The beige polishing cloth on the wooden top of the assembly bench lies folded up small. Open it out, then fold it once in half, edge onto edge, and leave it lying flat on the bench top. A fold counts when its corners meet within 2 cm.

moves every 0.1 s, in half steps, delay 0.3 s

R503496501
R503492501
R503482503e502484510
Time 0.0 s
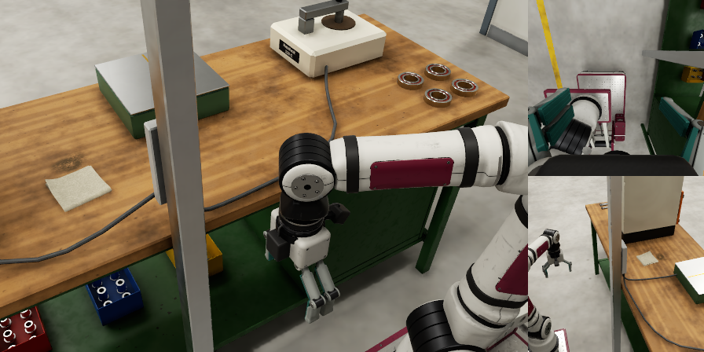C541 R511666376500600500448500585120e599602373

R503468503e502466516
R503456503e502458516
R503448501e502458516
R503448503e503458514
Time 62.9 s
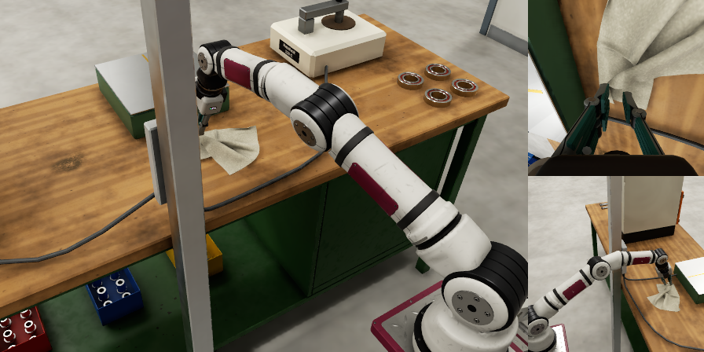C541 R462695522483597519541524412021e526630441

R516494481
R507498495497500497500
hold
hold
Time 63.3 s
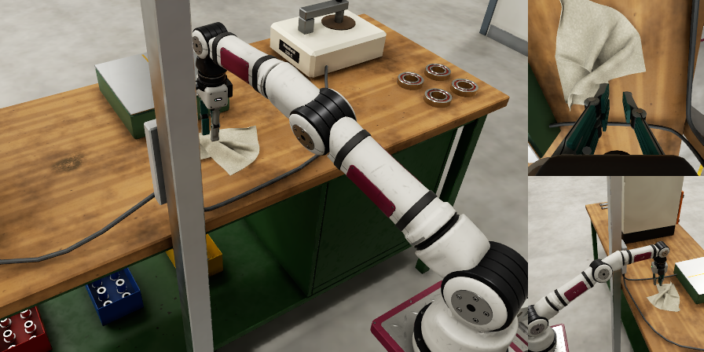C541 R470691512499600501540501408021e526634443

hold
hold
R515508488500516500500
R525520475500532500500
R530524467502538499500
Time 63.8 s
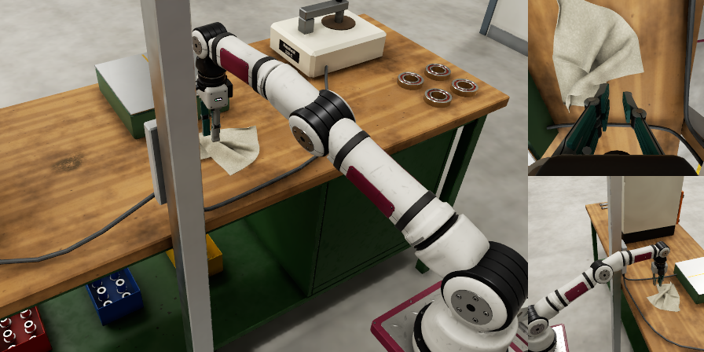C541 R470691511499600500540500408021e526635444

R535528465504544499500
R537530464504546499500
R534534467503542501500
R525536477502532499500
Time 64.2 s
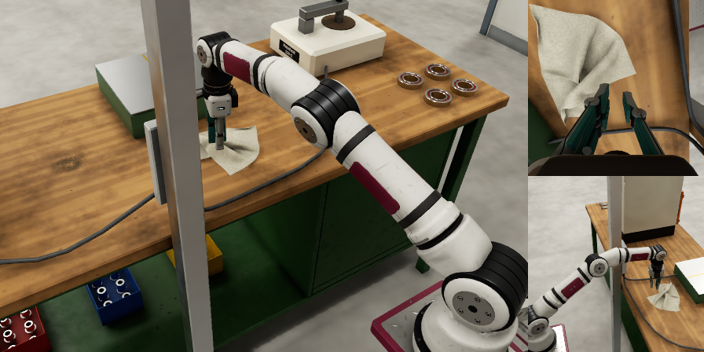C541 R476698505500600501512501401021e526620433

R515534488
R504528494500504500500
R503514497
R502500499
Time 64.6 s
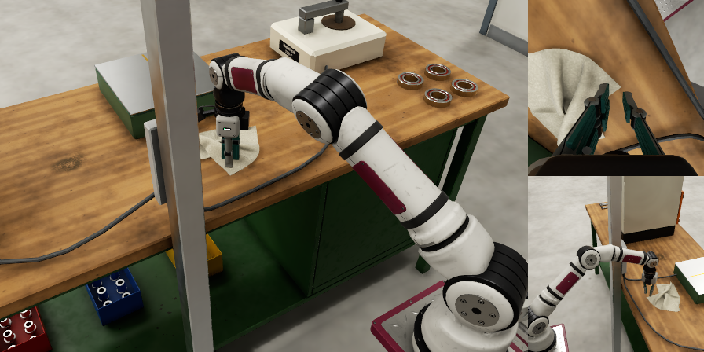C541 R481706500501600503489503401021e525616428

hold
hold
hold
R518466525498498501492
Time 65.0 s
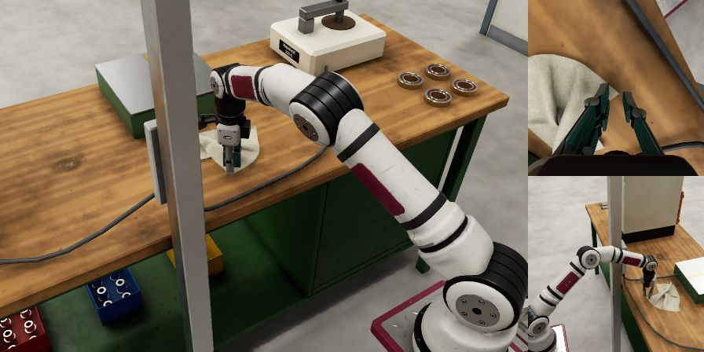C541 R481708500501600503489503401021e525617428

R533440551494498502500
R542450574
R541480583
R541496587
R541504587
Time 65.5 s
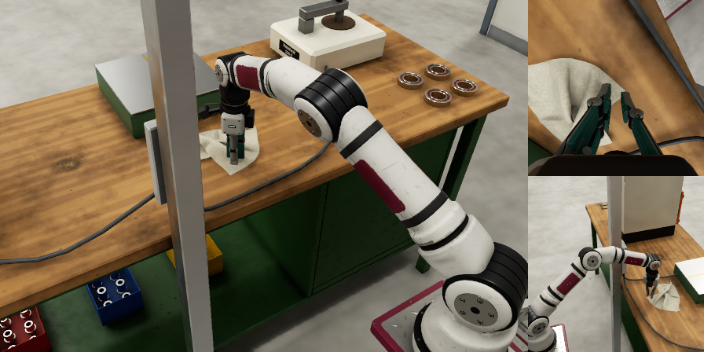C541 R487700510500600500490500401013e529619435

R532516571
R525528552
R514538529
R506540509
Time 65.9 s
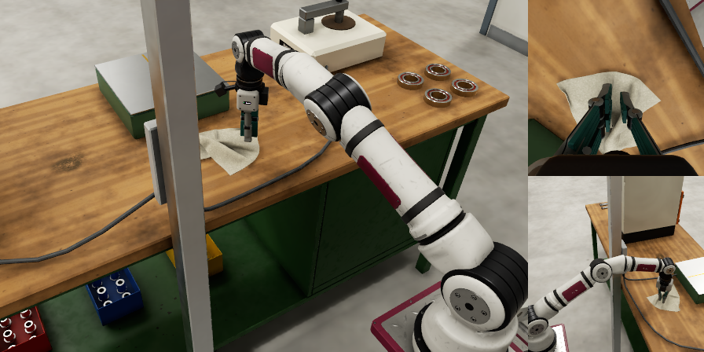C541 R494701527500600500490500401013e535633450

R503522501
R502504499
hold
R502496499
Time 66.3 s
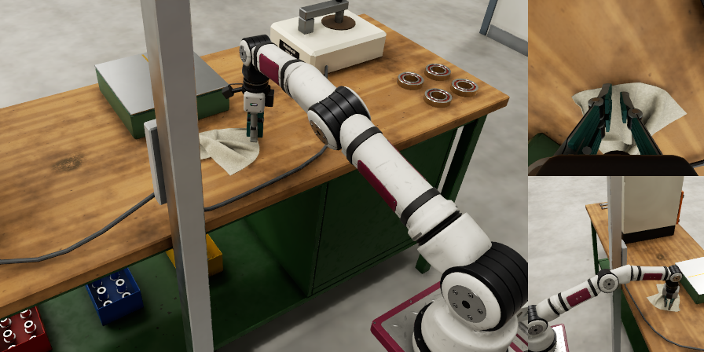C541 R496710532500600500490500401013e536639454

hold
R502498499
R502502499
R502506499
R502506499
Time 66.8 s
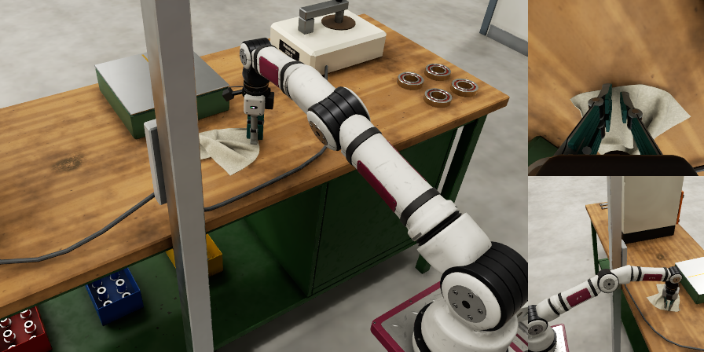C541 R496710532500600500490500401013e536639454

R502506499
R502506499
R501506497
R502496499
